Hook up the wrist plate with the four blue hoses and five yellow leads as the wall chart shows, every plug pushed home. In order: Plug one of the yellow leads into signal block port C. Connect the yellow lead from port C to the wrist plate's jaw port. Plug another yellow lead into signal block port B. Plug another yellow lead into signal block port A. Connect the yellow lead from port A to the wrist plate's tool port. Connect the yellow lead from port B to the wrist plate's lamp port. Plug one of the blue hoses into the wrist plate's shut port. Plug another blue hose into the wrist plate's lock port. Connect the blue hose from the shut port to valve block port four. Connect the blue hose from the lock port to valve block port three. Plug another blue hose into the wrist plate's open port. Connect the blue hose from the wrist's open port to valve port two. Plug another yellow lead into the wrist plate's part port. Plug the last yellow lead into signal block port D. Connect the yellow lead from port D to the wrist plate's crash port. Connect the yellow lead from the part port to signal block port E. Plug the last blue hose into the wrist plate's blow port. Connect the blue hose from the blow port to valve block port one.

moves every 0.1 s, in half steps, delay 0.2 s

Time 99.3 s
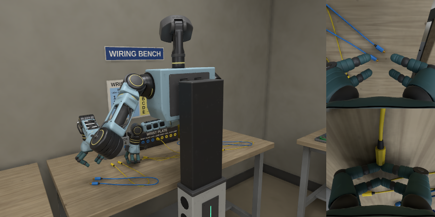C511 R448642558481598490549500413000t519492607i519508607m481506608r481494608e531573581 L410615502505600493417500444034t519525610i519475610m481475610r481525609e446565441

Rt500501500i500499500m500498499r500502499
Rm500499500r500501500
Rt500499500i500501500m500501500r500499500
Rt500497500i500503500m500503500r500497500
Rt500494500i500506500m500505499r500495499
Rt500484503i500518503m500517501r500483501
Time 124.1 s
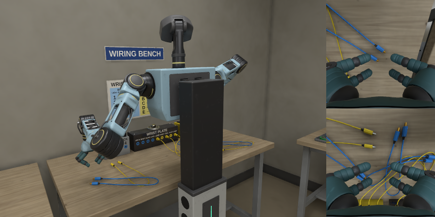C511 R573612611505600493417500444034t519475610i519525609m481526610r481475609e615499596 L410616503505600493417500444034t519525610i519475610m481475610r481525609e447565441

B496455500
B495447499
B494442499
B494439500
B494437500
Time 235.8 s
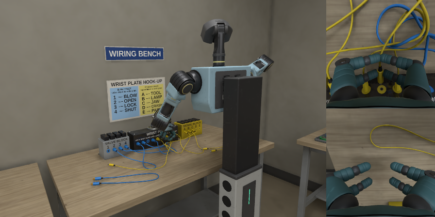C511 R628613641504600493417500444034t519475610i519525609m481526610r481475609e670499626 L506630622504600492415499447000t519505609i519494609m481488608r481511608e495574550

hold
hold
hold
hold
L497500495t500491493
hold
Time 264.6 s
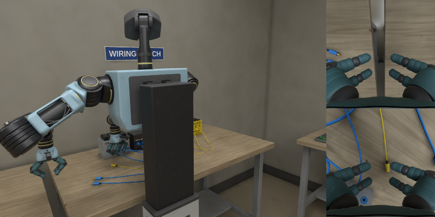C511 R431626555507600497462500407035t519475610i519525610m481525610r481474610e503577550 L373613472504600493415500447034t519525610i519475610m481475609r481525609e394545404

R503548493
hold
hold
hold
hold
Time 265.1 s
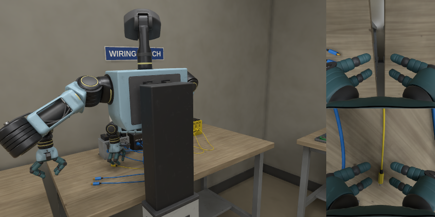C511 R431637552508600498475500403035t519475610i519525610m481525610r481474610e503577548 L373613472504600493415500447034t519525610i519475610m481475609r481525609e394545404

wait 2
R498514498502508500500t500504499i500496499m500496499r500504499
R496528497502514500500
R497536495t500504499i500496499m500495499
R498532498t500505500i500495500m500495500r500505500
R500520498500504502500t500505500i500495500m500495500r500505500
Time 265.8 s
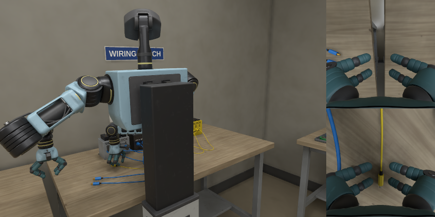C511 R430639551508600498472500404030t519477609i519523609m481523609r481477609e502577547 L373613472504600493415500447034t519525610i519475610m481475609r481525609e394545404

Rt500505500i500495500m500495500r500505500
Rt500505500i500495500m500495500r500505500
Rt500505500i500495500m500496500r500505500
Rt500505500i500495500m500496501r500504501
Rt500505500i500495500m500496501r500504501
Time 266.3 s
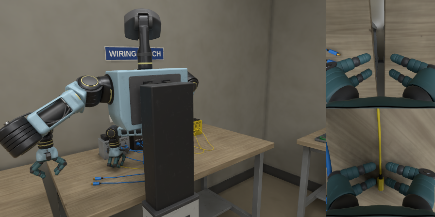C511 R430643551507600498469500405015t519485609i519516609m481515608r481484608e501577546 L373613472504600493415500447034t519525610i519475610m481475609r481525609e394545404

Rt500505500i500495500m500496501r500504501
Rt500505500i500495500m500501500r500499500
Rt500505500i500495500m500502500
Rt500505500i500495500
Rt500505500i500495500r500499501
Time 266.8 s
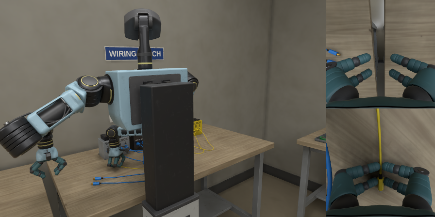C511 R430643551507600498469500405000t519493609i519509609m481513609r481487609e502578546 L373613472504600493415500447034t519525610i519475610m481475609r481525609e394545404

Rt500506499i500494499
Rt500501499
Rt500505496i500493495m500495498r500504498
Rt500508492i500488490m500490494r500510494
Rt500511490i500485486m500487491r500513491
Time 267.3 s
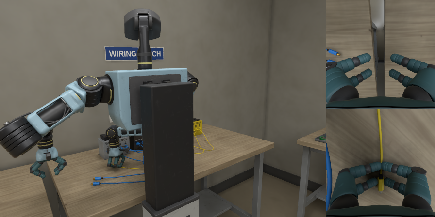C511 R430643551507600498469500405000t519494611i519507611m481514608r481486608e501578546 L373613472504600493415500447034t519525610i519475610m481475609r481525609e394545404

hold
Ri500486487
R504490501
R504474501
R502446500
R502418498t500510492
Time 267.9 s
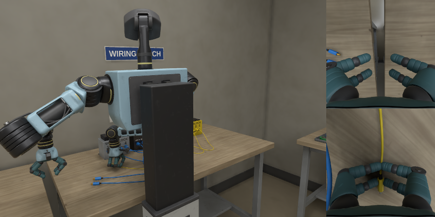C511 R430643551507600498469500405000t519495610i519507610m481511607r481488607e501578546 L373613472504600493415500447034t519525610i519475610m481475609r481525609e394545404

R502404498
R504404499
R504422501
R502452500
R502476500
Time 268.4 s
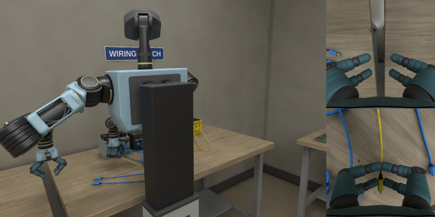C511 R430627551506600498469500405000t519495610i519507610m481511607r481488607e503577549 L373613472504600493415500447034t519525610i519475610m481475609r481525609e394545404

hold
hold
hold
hold
B500495500
B500486500
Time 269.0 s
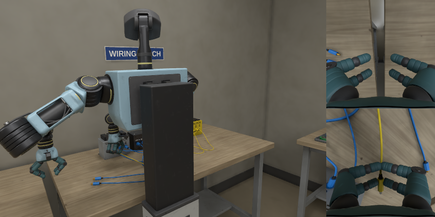C511 R430623551507600498469500405000t519495610i519507610m481511607r481488607e502576550 L373613472504600493415500447034t519525610i519475610m481475609r481525609e394545404

B500474500
B500463500
B500454500
B499446500
B499440500
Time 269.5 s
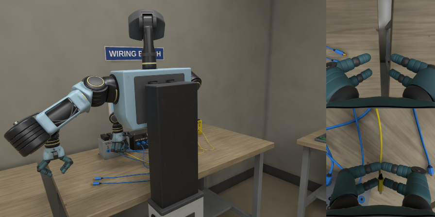C511 R437623556507600498469500405000t519495610i519507610m481511607r481488607e511576555 L381613477505600494415501447034t519525610i519475610m481475609r481525609e402545409

B500435500
B500432500
B500430500
B499431500
B499434500
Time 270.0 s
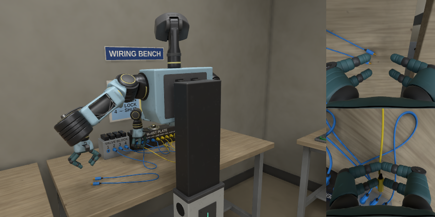C511 R465623574507600498469500405000t519495610i519507610m481511607r481488607e537576573 L408613495505600493415500447034t519525610i519475610m481475609r481525609e429545427

B500439500
B500445500
R498500498 B500452500
B500460500
B500470500
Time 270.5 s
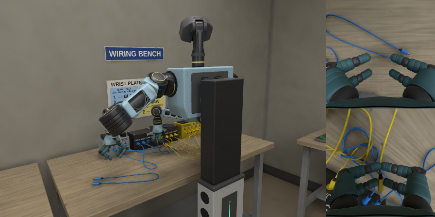C511 R493622593507600497469500405000t519495610i519507610m481511607r481488607e565576591 L437612513504600493415500447034t519525610i519475610m481475609r481525609e457545445

B499482500
B500492500
hold
hold
hold
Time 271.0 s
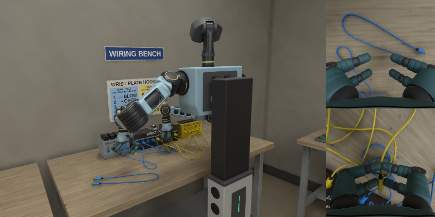C511 R506623600507600497469500405000t519495610i519507610m481511607r481488607e577576598 L449612521504600493415500447034t519525610i519475610m481475609r481525609e469545452

hold
hold
hold
hold
hold
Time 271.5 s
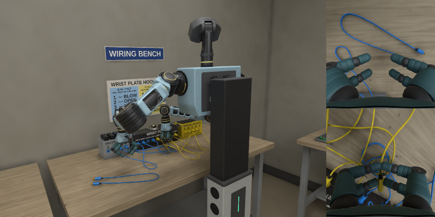C511 R505623600507600498469500405000t519495610i519507610m481511607r481488607e577576598 L448613521504600493415500447034t519525610i519475610m481475609r481525609e468545452

hold
hold
hold
R522498512500504500500
R541498528500508500500
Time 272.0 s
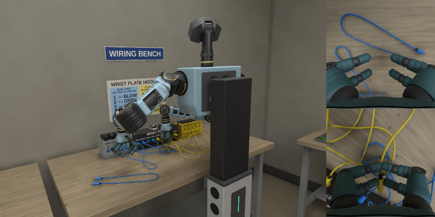C511 R504623600507600498469500405000t519495610i519507610m481511607r481488607e577576598 L448613521505600493415500447034t519525610i519475610m481475609r481525609e468545452

R571500554500516500500
R598500573500520500500
R619502590498526500500
R632500600498528498500
R635500605498528498500
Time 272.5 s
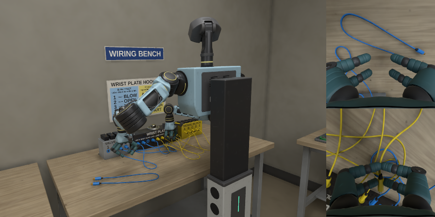C511 R513623607507600497462500407000t519495610i519507610m481511607r481488607e585578601 L448613521505600493415500447034t519525610i519475610m481475609r481525609e468545452

R636500607501530496500
R637500605500530498500e605484516
R639500606500530498500e600480511
R639500606500530498500
R638498608500530498500
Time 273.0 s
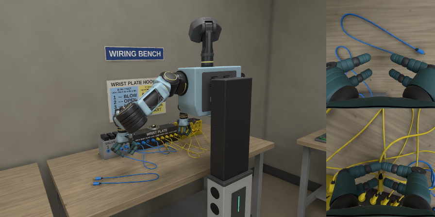C511 R536623625507600495446499416000t519495610i519507610m481511607r481488607e608577607 L448613521505600493415500447034t519525610i519475610m481475609r481525609e468545452

R638498608500530498500
R638498608498530498500
R636500609498530498500
R630506610500528498500
R602524609500524498500
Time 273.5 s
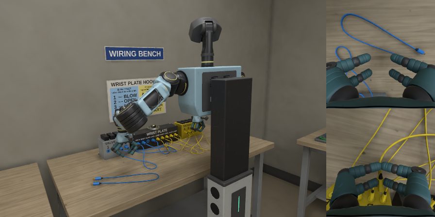C511 R566623649506600492429499430000t519495610i519507610m481511607r481488607e626571609 L448613521504600493415500447034t519525610i519475610m481475609r481525609e468545452

R567544606502520498500
R525546592
R494538572502506498500
R483522546
hold
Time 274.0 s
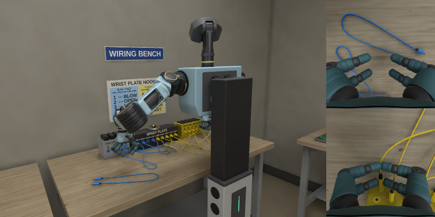C511 R585627669505599490419498442000t519495610i519507610m481511607r481488607e626566614 L448612521504600493415500447034t519525610i519475610m481475609r481525609e468545453

hold
hold
hold
hold
hold
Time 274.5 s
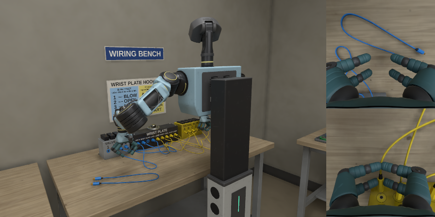C511 R583631676505599491418499443000t519495610i519507610m481511607r481488607e620566617 L448613521504600493415500447034t519525610i519475610m481475609r481525609e469545452

hold
R498498498
hold
hold
hold
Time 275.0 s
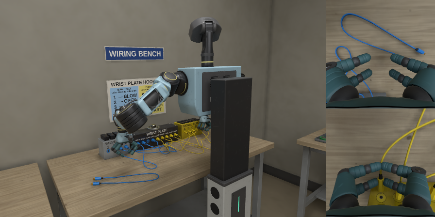C511 R582631677505599491418500443000t519495610i519507610m481511607r481488607e620566617 L448613521504600493415500447034t519525610i519475610m481475609r481525609e468545452

R495500503
R490500510500502498500
R487500514
R487500516
R489498516
